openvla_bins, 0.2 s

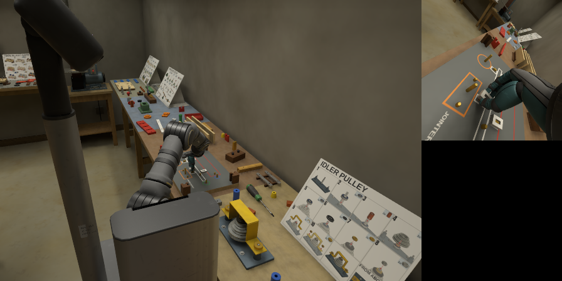R -93 133 1404, -2 90 43, -32 -41 85, 13, tips 16 23 105, 18 49 106, 4 49 105. Base. Camera 765, 2 -91 -42

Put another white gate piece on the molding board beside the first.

128 129 128 130 135 130 0 127 127 128 129 129 128 128 126 127 128 128 128
